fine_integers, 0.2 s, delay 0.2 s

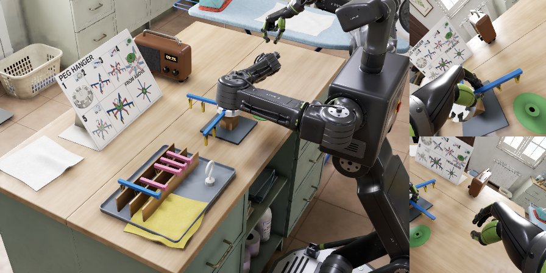R 486 -379 221, 0 26 -97, 99 12 3, 15, tips 15 31 125, 24 62 125, 6 62 125, -10 41 66, -21 39 59. L 490 -108 104, 10 -6 -99, -100 1 -10, 6, tips 16 -36 124, 24 -57 126, 8 -57 125, -10 -43 56, -22 -42 51. Base. Camera -228 1393 1162, 40 -69 -60, -87 -50 0
48610,-37911,22053,-19542,-22161,-2926,1540,1503,3143,12455,2365,6167,12535,621,6197,12504,-954,4064,6604,-2144,3902,5937,48994,-10828,10355,-21866,22134,-1716,602,1588,-3599,12441,2376,-5700,12555,847,-5702,12498,-1046,-4257,5587,-2214,-4164,5055,0,0,0

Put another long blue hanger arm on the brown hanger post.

48608,-37920,22061,-19550,-22169,-2919,1560,1499,3137,12456,2371,6186,12541,624,6216,12511,-953,4066,6616,-2132,3899,5913,48999,-10763,10603,-22045,22346,-2761,0,1868,-6324,11294,2176,-4300,12055,570,-4329,11817,-1066,-4276,5573,-2178,-4163,5041,-1,3,-3
